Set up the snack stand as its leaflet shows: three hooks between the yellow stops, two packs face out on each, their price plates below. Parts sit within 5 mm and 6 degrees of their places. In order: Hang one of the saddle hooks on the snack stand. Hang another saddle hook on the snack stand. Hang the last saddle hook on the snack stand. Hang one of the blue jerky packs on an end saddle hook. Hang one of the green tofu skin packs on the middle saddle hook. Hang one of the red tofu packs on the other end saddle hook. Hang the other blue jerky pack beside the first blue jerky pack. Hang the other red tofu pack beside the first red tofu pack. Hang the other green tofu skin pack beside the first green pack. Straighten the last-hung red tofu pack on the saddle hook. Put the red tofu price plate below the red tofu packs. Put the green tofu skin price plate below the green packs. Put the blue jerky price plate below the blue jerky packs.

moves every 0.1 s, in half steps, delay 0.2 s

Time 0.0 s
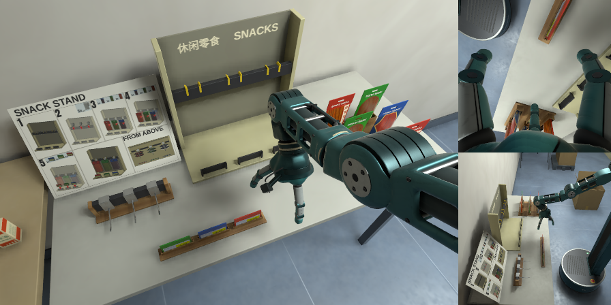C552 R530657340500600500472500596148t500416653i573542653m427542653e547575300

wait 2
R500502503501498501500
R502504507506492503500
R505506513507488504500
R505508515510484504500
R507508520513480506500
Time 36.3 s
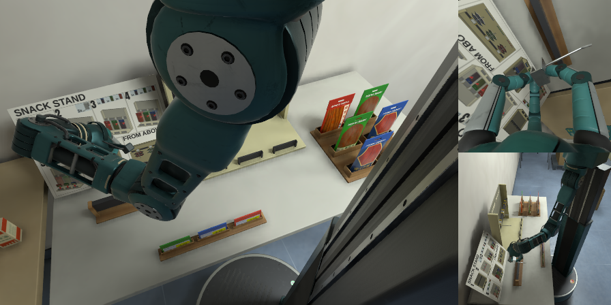C552 R415645360492598520437510423014t500492650i527515652m494503650e469605310

R576450559500500497500
R578452557
R581456557
R583458557
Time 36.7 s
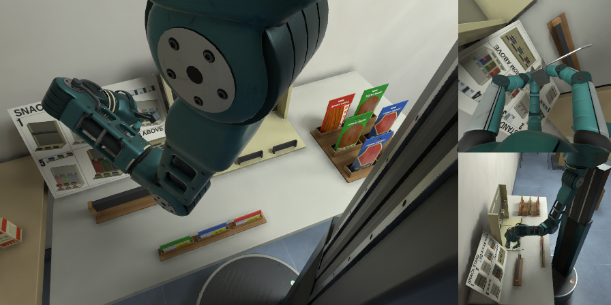C552 R432634372493598520437511423014t500492650i527515652m494503650e475607314

R583462557
R585466558501502499500
R588468561
R589470562
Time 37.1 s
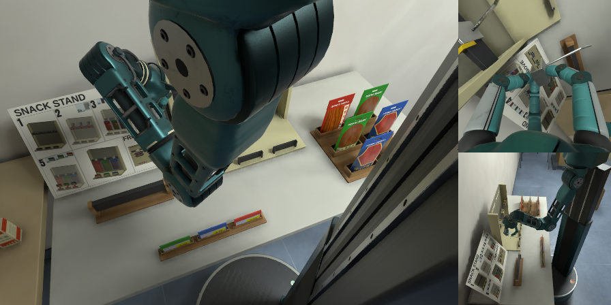C552 R450625385493598519436511424014t500492650i527515652m494503650e480607319

R589474560501500499500
R588478555
R589480554
R592482554503502497500
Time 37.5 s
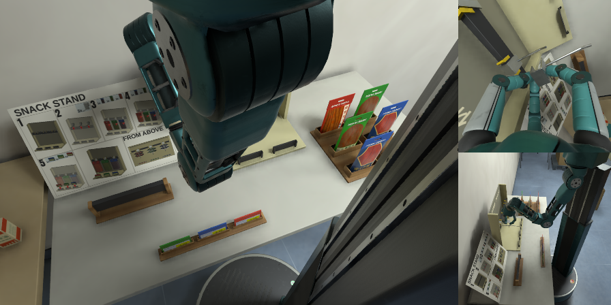C552 R470619397494598520436511424014t500492650i527515652m494503650e486605327

R593486555
R593488555
R593492555
R593496555
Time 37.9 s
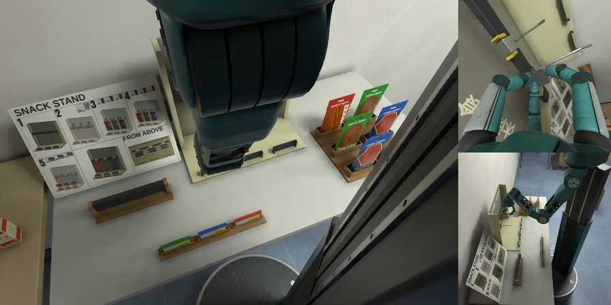C552 R490616409495598520436512424013t500492650i526515652m494503650e493603335

R590504555
R589508557
R586514557
R581518557
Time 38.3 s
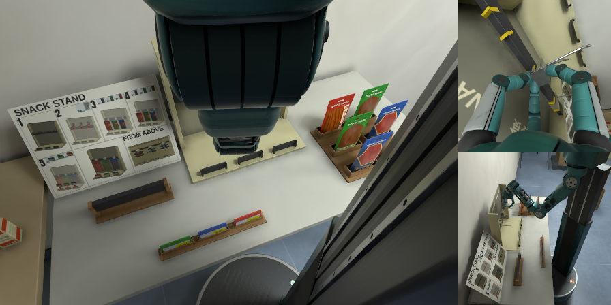C552 R510616421495598520436512424013t500492650i526515652m494503650e502599343

R562518548
R537514537
R515508519
R503502506
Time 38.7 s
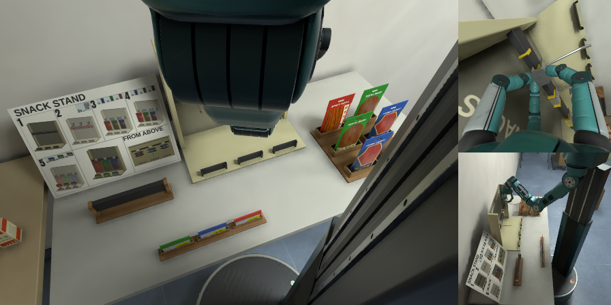C552 R526620432495598520436512424013t500492650i526515652m494503650e509594349

Rt500504498i489494496m507496496
Rt500502499i491495497m505497497
R499498499501500499500
hold
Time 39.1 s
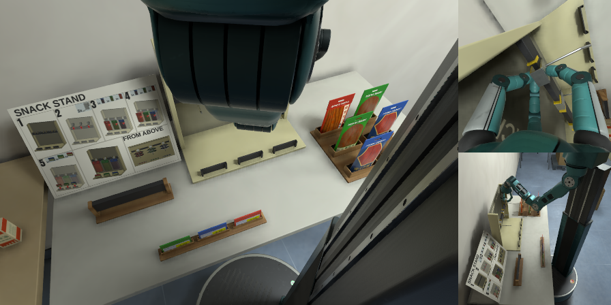C552 R527620434495598521436513425014t500492650i526515652m494503650e509594349

hold
hold
R496502499501502496500
R492504500501504493500
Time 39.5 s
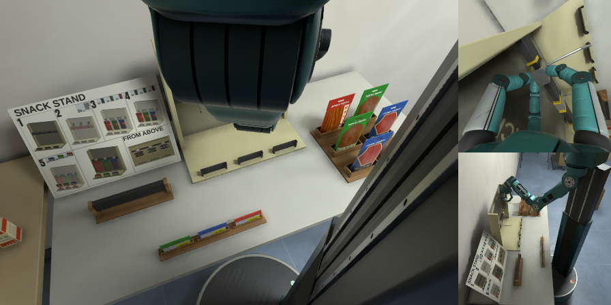C552 R527620434496598521436513425014t500491650i527515652m494503650e509594349

R493502505
R495500509
R496500510501500499500
R496502510
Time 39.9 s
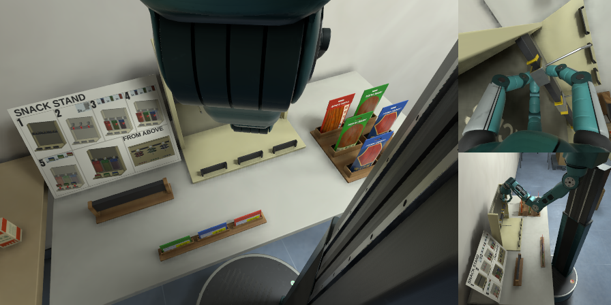C552 R526621434499598522435516426014t500491650i527515652m494503650e507594349

R496500510
R498502509
R497508506t500503498i490494496
R497510503t500504498i488493496m507496496
